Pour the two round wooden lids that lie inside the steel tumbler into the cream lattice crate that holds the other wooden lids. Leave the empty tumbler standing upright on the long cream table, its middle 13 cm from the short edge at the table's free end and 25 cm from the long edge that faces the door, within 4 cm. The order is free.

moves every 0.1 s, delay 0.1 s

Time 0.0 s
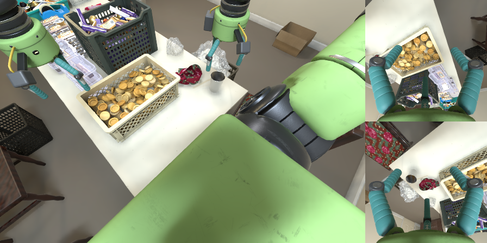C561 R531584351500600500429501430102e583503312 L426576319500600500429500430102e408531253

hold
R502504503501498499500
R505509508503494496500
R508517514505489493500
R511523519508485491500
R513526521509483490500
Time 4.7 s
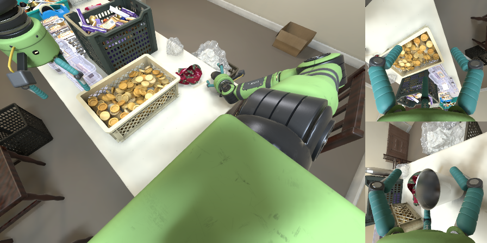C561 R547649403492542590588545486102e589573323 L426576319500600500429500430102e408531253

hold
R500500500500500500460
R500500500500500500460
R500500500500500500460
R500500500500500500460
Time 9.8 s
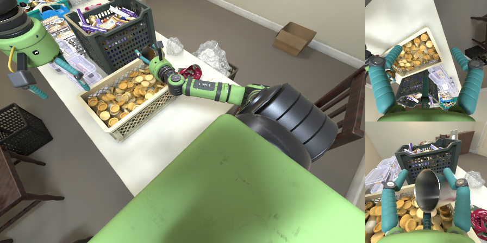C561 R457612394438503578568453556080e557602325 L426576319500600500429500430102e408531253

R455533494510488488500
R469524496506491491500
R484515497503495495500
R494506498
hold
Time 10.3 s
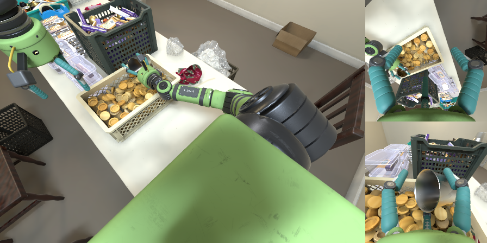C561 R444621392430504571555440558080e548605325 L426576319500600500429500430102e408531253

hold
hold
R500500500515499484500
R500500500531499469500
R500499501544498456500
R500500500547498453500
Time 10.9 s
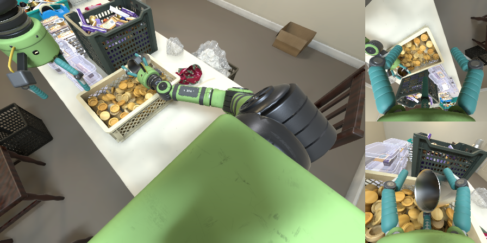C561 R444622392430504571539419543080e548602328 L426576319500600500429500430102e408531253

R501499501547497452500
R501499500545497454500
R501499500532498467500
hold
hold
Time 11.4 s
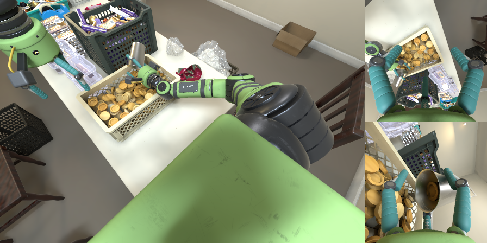C561 R444622392430504571482402488080e548596334 L426576319500600500429500430102e408531253

hold
hold
hold
hold
hold
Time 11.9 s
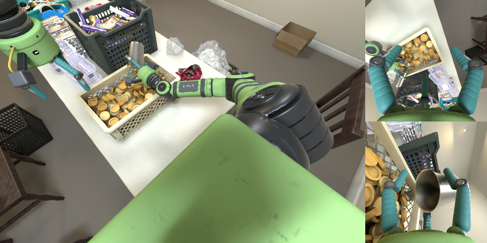C561 R444622392430504571478404484080e548595334 L426576319500600500429500430102e408531253

hold
R499500500485501515500
R499500499470502531500
R500501499457502544500
R501501499453502547500
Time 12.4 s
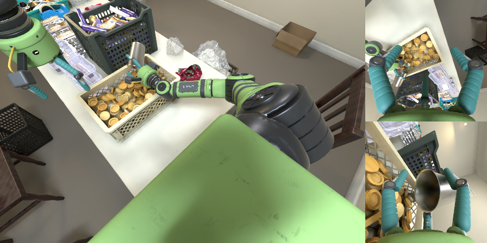C561 R444622392430504571498400504080e548598332 L426576319500600500429500430102e408531253

R501500500453502548500
R502499500455503546500
R509493498465504535500
R520484497477506523500
R534475495484508514500
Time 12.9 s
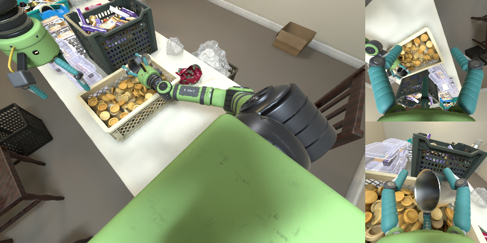C561 R445621392430504571555439557080e551604326 L426576319500600500429500430102e408531253

R545471494485509512500
R553470494484510513500
R557473494483510513500
R559476494483511513500
R561480493483511513500
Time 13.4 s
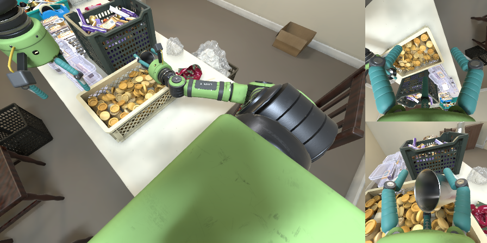C561 R466609389439510579573467560080e570593326 L426576319500600500429500430102e408531253

R563485491483511514500e548452498
R563490490484511513500
R554495491486510511500e533437505
R543499494489508509500e519435511
R535502495491507508500e503430519
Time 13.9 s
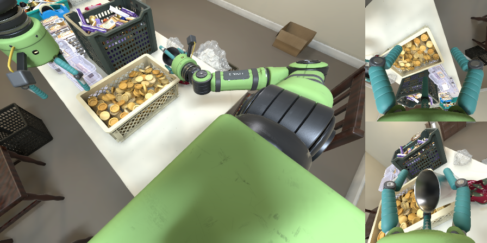C561 R489604386448518583584493554080e585575326 L426576319500600500429500430102e408531253

R533506495490507508500
R539512494488508509500
R546520493485509511500
R551529492484511513500
R550539491483512513500
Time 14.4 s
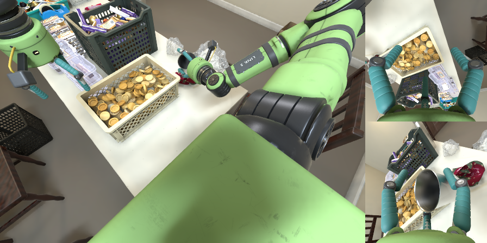C561 R505608383454526585589514544080e581543335 L426576319500600500429500430102e408531253

R545551491483512513500
R537560493484510512500
R527567494486509511500
R518566496489507509500
R511558497493505506500
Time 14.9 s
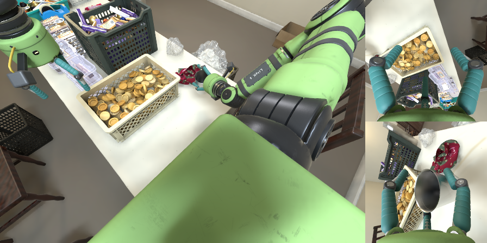C561 R524632379461539583588541522080e587555331 L426576319500600500429500430102e408531253

R506546497496502502500
R503531498
R501520499
hold
hold
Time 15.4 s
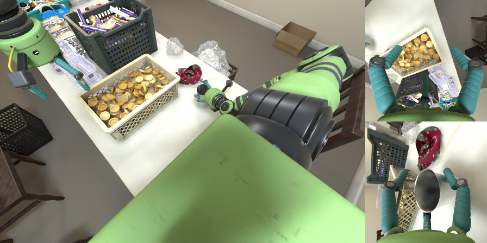C561 R526649378462542583588545517080e590570324 L426576319500600500429500430102e408531253

R500501500
hold
hold
R500501500499500500521
hold
hold
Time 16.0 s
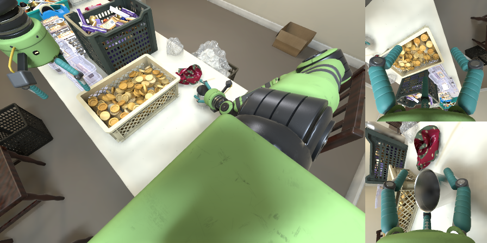C561 R526649379462543582588545517096e590570324 L426576319500600500429500430102e408531253

hold
R501497499
R502490497497500499500
R503481494493500497500
R503469490487500494500
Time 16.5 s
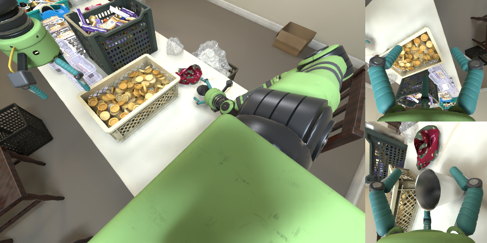C561 R527647378463545581588545516101e589564327 L426576319500600500429500430102e408531253

R504462487483499492500
R504458485481499491500
R503457485480500490500
R502456488480501490500
R500457490481501491500
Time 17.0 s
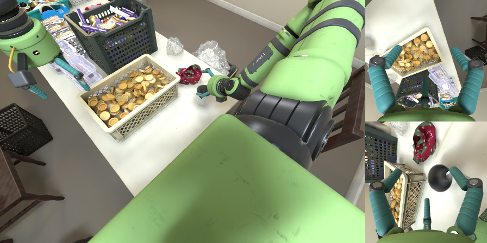C561 R528630372469569565593536506101e573526336 L426576319500600500429500430102e408531253

R499463493484501492500
R498471494487500494500
R498483497492500496500
hold
hold
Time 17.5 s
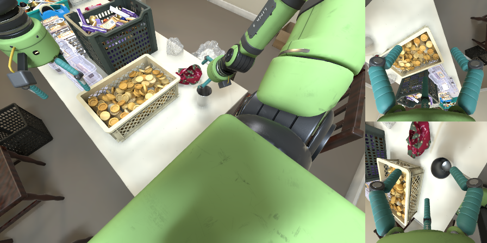C561 R527618370476582552596529499101e561505331 L426576319500600500429500430102e408531253

R501500501
hold
hold
hold
hold
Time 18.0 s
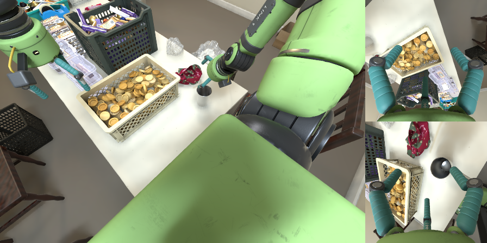C561 R527618370476582552596529499101e561505331 L426576319500600500429500430102e408531253

hold
hold
hold
hold
hold
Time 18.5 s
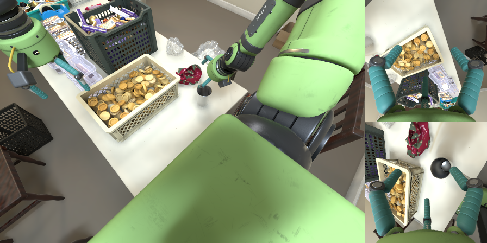C561 R527618370476582552596529499101e561505331 L426576319500600500429500430102e408531253

hold
hold
hold
hold
hold
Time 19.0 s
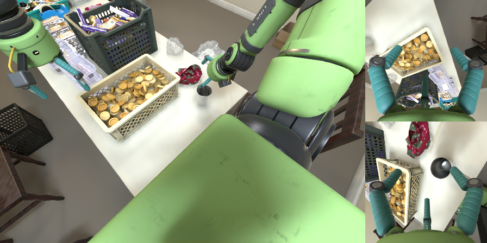C561 R527618370476582552596529499101e561505331 L426576319500600500429500430102e408531253

done
